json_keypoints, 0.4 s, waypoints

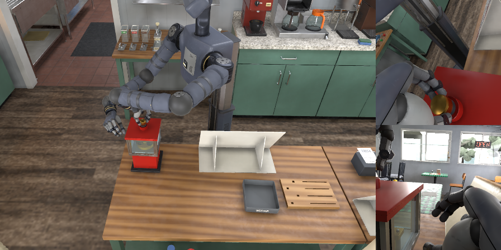R 546 55 981, -23 75 -62, 57 62 53, 41, tips 15 19 124, 24 75 125, 6 75 125, -10 40 66, -21 39 60. L 445 131 1078, 0 0 -100, 96 28 -1, 23, tips 15 -26 124, 24 -65 125, 6 -64 124, -10 -43 56, -22 -42 51. Base. Camera 759 1207 2000, -35 -67 -65, -89 46 1
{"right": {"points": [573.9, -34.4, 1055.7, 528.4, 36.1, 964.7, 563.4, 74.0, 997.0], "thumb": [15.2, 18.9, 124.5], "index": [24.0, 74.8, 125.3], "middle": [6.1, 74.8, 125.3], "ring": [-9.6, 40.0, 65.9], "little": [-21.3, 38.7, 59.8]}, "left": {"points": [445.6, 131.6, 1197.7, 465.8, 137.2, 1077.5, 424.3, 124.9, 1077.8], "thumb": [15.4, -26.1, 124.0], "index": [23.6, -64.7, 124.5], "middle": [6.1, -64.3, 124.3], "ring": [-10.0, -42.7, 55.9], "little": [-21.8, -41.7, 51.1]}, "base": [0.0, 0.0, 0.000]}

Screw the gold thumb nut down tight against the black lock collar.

{"right": {"points": [573.4, -34.9, 1057.4, 528.1, 35.8, 966.4, 563.0, 73.7, 998.9], "thumb": [15.2, 18.5, 124.4], "index": [24.0, 75.3, 125.3], "middle": [6.1, 75.3, 125.3], "ring": [-9.6, 39.9, 65.8], "little": [-21.3, 38.6, 59.8]}, "left": {"points": [442.7, 130.5, 1196.4, 457.4, 130.9, 1076.4, 428.8, 131.6, 1076.3], "thumb": [16.4, -48.3, 117.0], "index": [22.1, -57.1, 122.5], "middle": [6.1, -57.3, 121.3], "ring": [-10.1, -42.2, 55.9], "little": [-21.5, -41.7, 51.2]}, "base": [0.1, 0.0, 0.000]}
